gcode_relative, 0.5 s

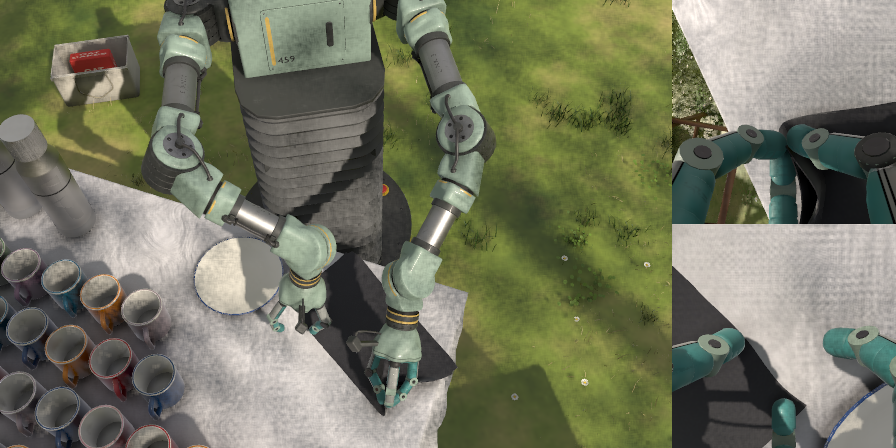R 571 -100 28, 8 -19 -98, -63 -77 10, 60, tips 0 -38 147, 33 19 147, -33 19 147. L 768 48 33, 67 -27 -69, -62 -72 -31, 0, tips 0 11 144, 4 -4 142, -5 -4 143. Camera 1193 -54 1278, -56 4 -83, 15 99 -5

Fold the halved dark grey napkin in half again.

T1 G91 G1 X-2.2 Y1.2 Z-7.9 A0.0 B0.2 C0.0 S60.1
T2 G91 G1 X0.0 Y0.1 Z0.0 A0.0 B0.0 C0.0 S20.3
